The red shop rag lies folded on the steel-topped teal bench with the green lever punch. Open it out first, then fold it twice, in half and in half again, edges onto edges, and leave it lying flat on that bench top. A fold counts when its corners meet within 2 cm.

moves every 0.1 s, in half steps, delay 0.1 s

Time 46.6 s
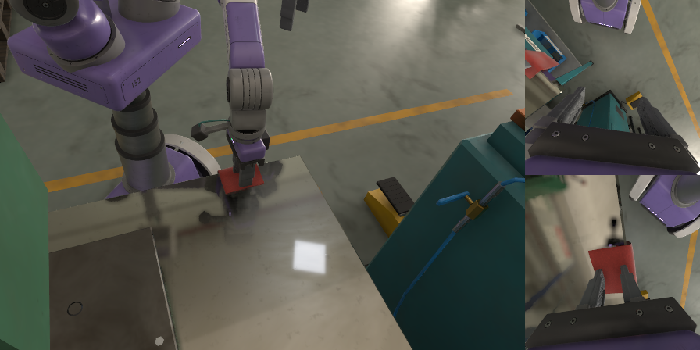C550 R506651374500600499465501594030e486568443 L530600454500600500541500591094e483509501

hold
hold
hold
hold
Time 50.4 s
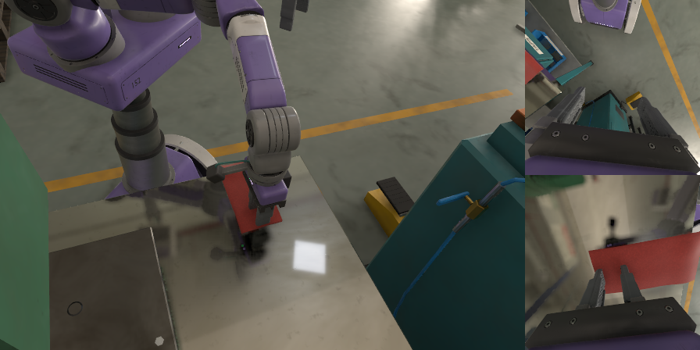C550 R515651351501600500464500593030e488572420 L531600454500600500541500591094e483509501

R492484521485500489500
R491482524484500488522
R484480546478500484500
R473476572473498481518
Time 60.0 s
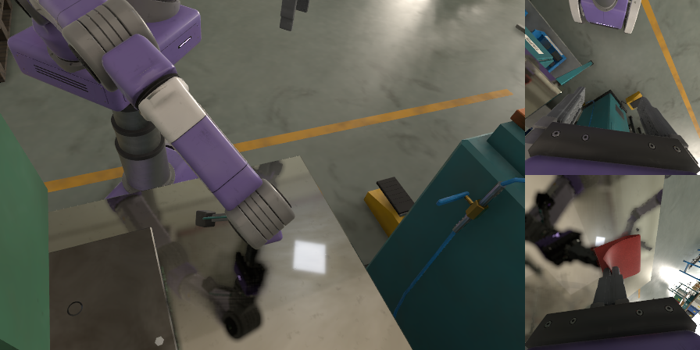C550 R516648347508583556470448580003e459573362 L531600454500600500541500591094e482509501

hold
hold
hold
hold
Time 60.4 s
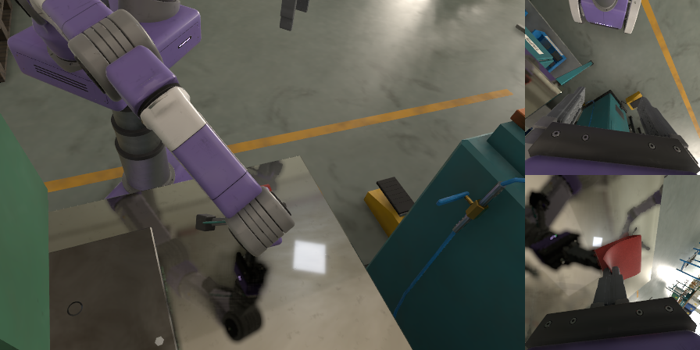C550 R516648347508582556470448580003e459574362 L531600454500600500541500591094e482509501

R502500499500498500513
R505500496
R505500493499500498500
R504496489495500497500
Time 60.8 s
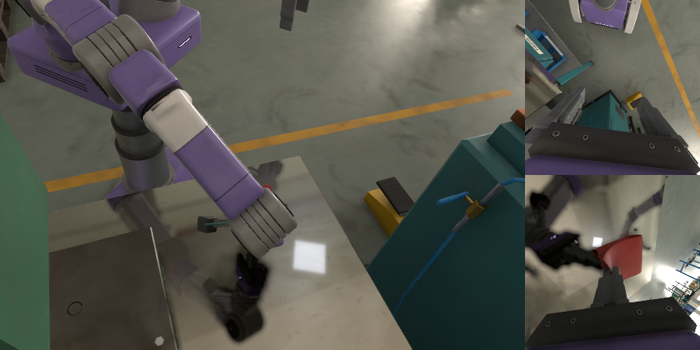C550 R516648347508583556469449580003e460576363 L531600454500600500541500591094e482509501

R507488481488500495500
R512480474481500493511
R512466471474500491500
R509452476468500491540
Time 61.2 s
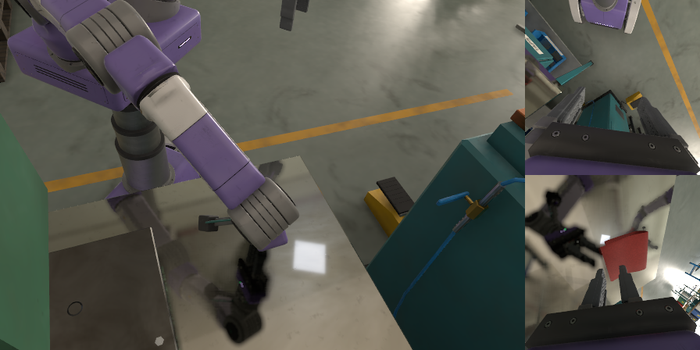C550 R518643341512589544467462586025e458566363 L531600454500600500541500591094e482509501

R500436494466498498540
R492426515467496508540
R486428536468496512500
R483440550467496513500
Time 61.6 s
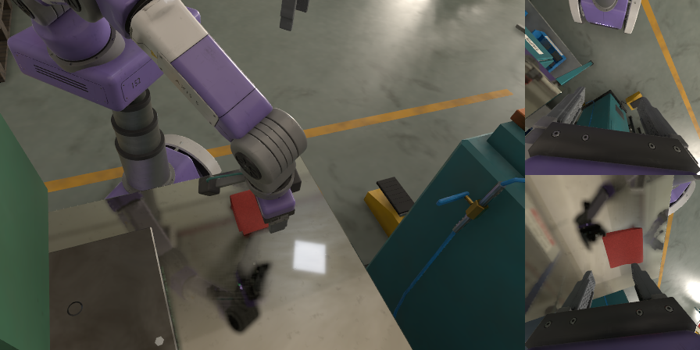C550 R517629344509597521466484592065e455542371 L531600454500600500541500591094e482509501

R484458546467496513500
R488474535469498514500
R492488518482498510500
hold
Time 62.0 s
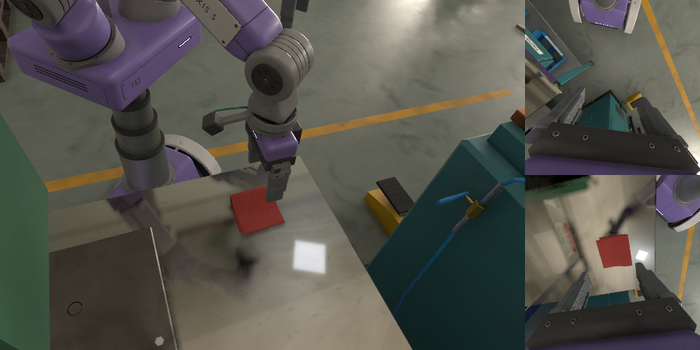C550 R515622352500600500464500593079e455529383 L531600454500600500541500591094e482509501

hold
R500502500500500500500
hold
hold
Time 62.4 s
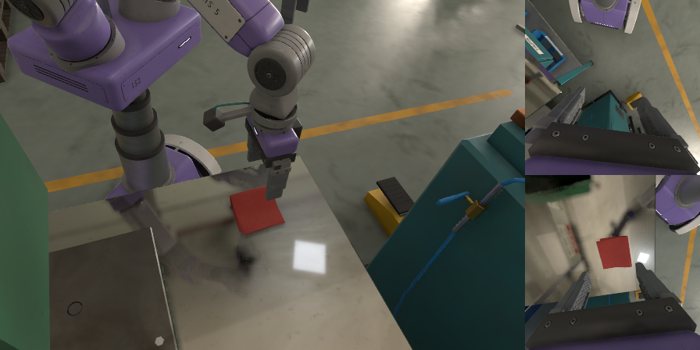C550 R514622352500600500464500593079e456529383 L531600454500600500541500591094e482509501

hold
hold
hold
hold
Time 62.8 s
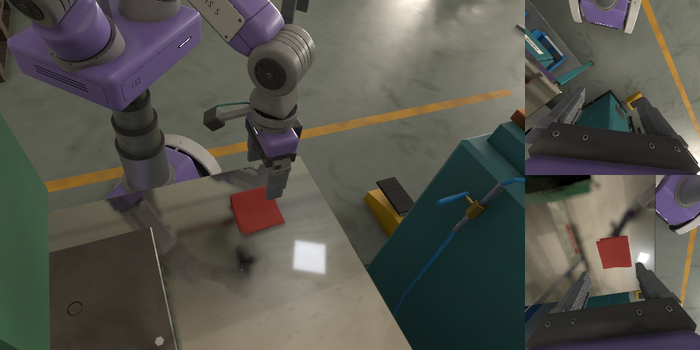C550 R514622352500600500464500593079e456529383 L531600454500600500541500591094e482509501

hold
hold
hold
hold
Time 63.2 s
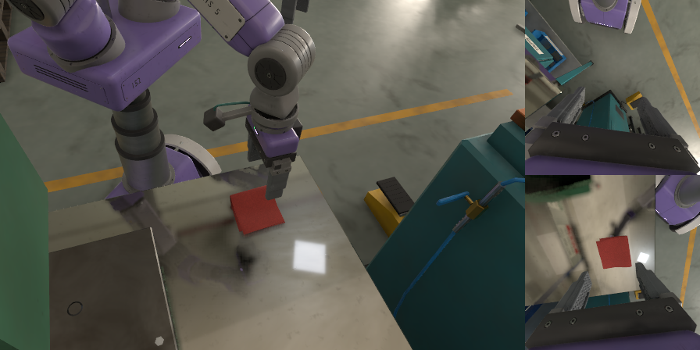C550 R514622352500600500464500593079e456529383 L531600454500600500541500591094e482509501

done
